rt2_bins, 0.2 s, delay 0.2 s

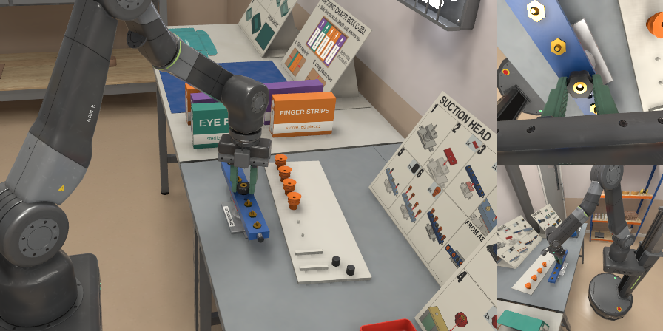R 505 199 87, 0 0 -100, 92 -40 0, 30. Base. Camera 226 -861 809, 22 83 -52, 97 -24 4

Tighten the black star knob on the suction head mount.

0 128 128 128 128 128 128 142 128 128 128
